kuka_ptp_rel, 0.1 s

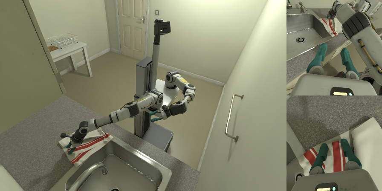R joints 94 75 -57 43 69 40 160, -223 -818 940, -29 -59 -75, -89 45 0, 33. L joints -32 84 103 59 143 -59 -56, 156 -418 1113, -72 -60 -35, -65 76 4, 36. Torso joints 621. Camera 415 -995 1837, -38 66 -65, 85 52 3

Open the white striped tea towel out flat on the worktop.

R: PTP_REL {A1 -0.03, A2 0.17, A3 0.14, A4 0.10, A5 0.13, A6 -0.27, A7 -0.16}
R: GRIP(33.0)
